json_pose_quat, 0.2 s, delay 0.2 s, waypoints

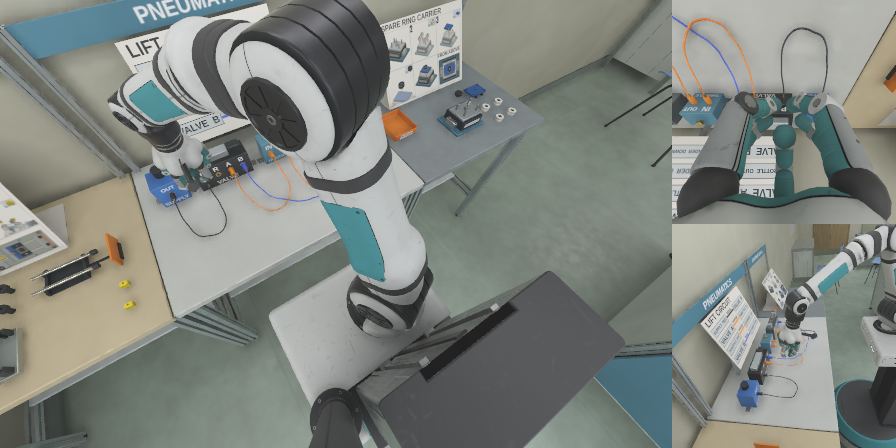R 572 225 225, 24 0 -97, 79 58 19, 26, tips 0 -19 147, 18 -6 146, 13 18 147, 13 -17 93, -21 -7 147. Base. Camera -2 153 772, 41 -26 -87, -53 -85 0
{"arm": {"position": [0.572, 0.225, 0.225], "rotation": [0.107, 0.454, 0.883, 0.055], "gripper": 0.026, "thumb": [0.000, -0.019, 0.147], "index": [0.018, -0.006, 0.146], "middle": [0.013, 0.018, 0.147], "ring": [0.013, -0.017, 0.093], "little": [-0.021, -0.007, 0.147]}, "base": [0.000, 0.000, 0.000]}

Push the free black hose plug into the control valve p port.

{"done": true}
